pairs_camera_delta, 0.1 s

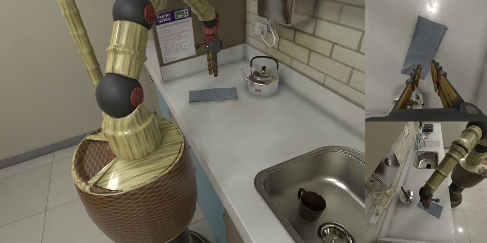R 172 -272 1326, 14 79 60, -32 -54 78, 28. Camera 1654, -15 -78 -61

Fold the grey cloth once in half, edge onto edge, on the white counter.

position x=-18 y=-14 z=+6 rotation rx=+2.2 ry=+12.6 rz=+9.9
